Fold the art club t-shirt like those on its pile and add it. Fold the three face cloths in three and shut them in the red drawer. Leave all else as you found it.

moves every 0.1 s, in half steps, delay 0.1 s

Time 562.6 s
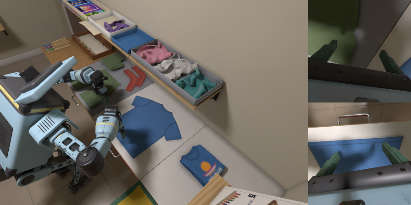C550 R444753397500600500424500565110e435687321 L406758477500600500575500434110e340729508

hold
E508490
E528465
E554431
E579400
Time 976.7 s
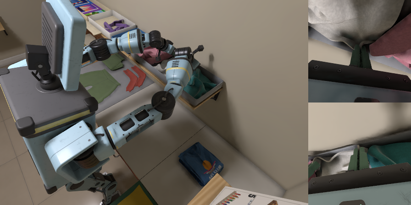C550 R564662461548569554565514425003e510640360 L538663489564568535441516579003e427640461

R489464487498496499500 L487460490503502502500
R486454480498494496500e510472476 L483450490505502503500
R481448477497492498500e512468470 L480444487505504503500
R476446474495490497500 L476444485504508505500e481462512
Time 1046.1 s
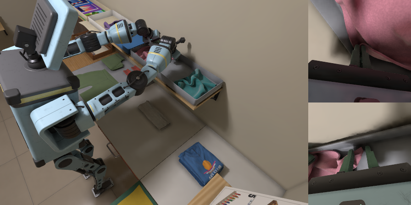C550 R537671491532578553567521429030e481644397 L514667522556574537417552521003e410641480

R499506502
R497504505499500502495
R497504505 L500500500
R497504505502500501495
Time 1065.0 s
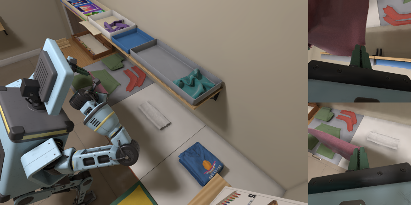C550 R439680411529563572595492468003e474687332 L404679454577562516486492599003e332687503

R500540500e504540508 L500540500e509542504
R498536499501500498500e505538511 L500536500e511538502
R498528499e505532511 L498528499e511532502
R498518499e503520507 L498518499501500498500e506520502
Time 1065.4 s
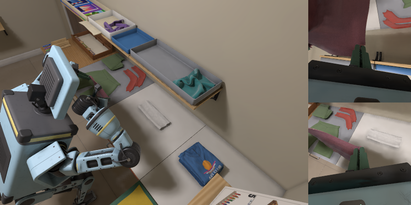C550 R439689411530562573594492468003e475696333 L403688454577562516486492599003e333696504

Le503508499
hold
hold
R501504498
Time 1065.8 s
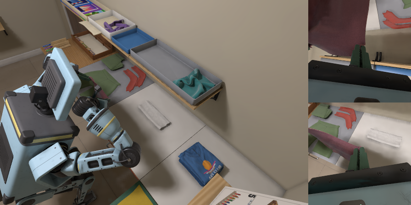C550 R439690411530562573594492468003e475698334 L403689454577561516486491599003e334698504

L500502500
R500502500
hold
R502502501498496496500 L500502500502502501500
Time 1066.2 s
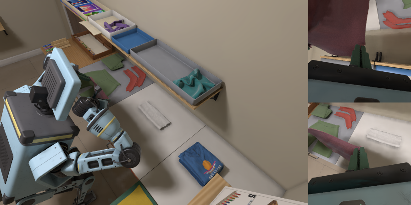C550 R439690411530562573594492468003e475698334 L403689454577561516486491599003e334698504

R502504501497492491500e500494486 L499506502503504499500e485500505
R501506498495488485500e500488474 L499510502504506498500e474498507
R501506498494484480500 L499510502506508499500e473498508
R501506498494480480500 L499510502506508499500
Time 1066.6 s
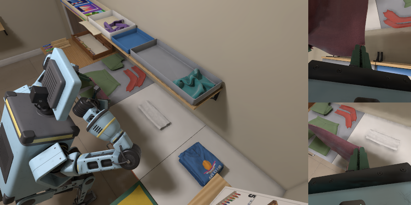C550 R439691411530561573595483475003e475697331 L403691454578561515489489599003e332698504

R503508499494480480500 L501512503506508499500
R503508499493480478500 L501512503506510499500
R501508498493480478500 L499512502506508499500
R501508498493482478500 L499512502506508499500
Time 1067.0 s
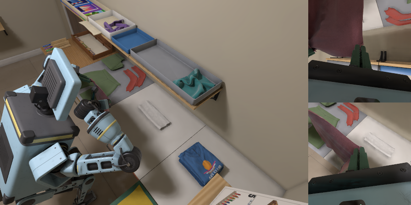C550 R439692410529560575594467491003e476698329 L403693454579559513496485599003e328700505

R504506498493482478500 L499510502506508499500
R504506498494482480500 L498510503506508499500
R502506497494480480500 L498510503506508499500
R501506498493484481500 L501510503506508499500
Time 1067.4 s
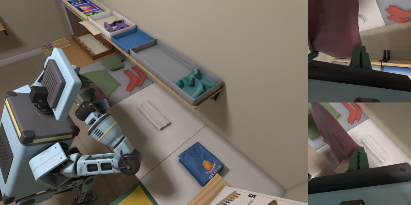C550 R440694410527559576587451507003e476700326 L403696455581558510502480598003e325704506

R501504498494488487500 L501508503
R501502498498492492500 L499504502501502498500
hold
R501500498498500499500
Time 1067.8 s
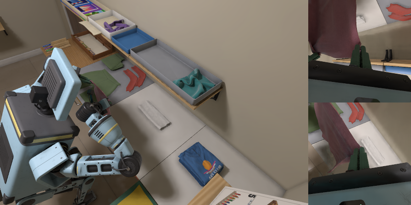C550 R440694410527559577583445513003e476701325 L403697455582557509505479598003e324705507

hold
hold
hold
hold
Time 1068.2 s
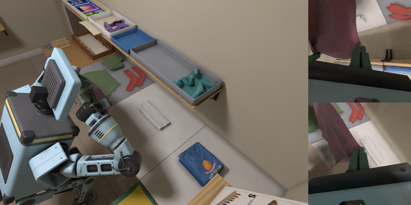C550 R440694410527559576583445514003e476701325 L403697455582557509505479598003e323705507

hold
hold
hold
hold
